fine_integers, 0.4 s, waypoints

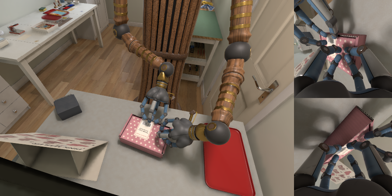R 520 7 90, 73 -13 -68, 67 -11 74, 35, tips 0 -20 179, 30 0 179, 0 35 179, -34 0 179. L 594 83 98, -26 -62 -74, -60 71 -38, 20, tips 0 20 179, 20 0 179, 0 -20 179, -20 0 179. Base. Camera 948 48 751, -65 -11 -75, -20 98 3
52023,655,8979,18468,15612,6776,3533,0,-1992,17933,2975,-11,17881,32,3501,17906,-3421,3,17921,59392,8272,9822,7273,-24667,7655,1970,0,1952,17896,1959,3,17876,29,-1978,17860,-2030,5,17909,0,0,0

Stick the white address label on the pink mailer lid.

52334,697,9591,17832,15051,7368,3215,0,-1686,17729,2964,-11,17884,31,3513,17902,-3444,-8,17926,59096,8127,9324,7281,-24499,7614,2005,0,2019,17879,1969,-2,17874,43,-1953,17915,-3067,809,18306,17,14,1
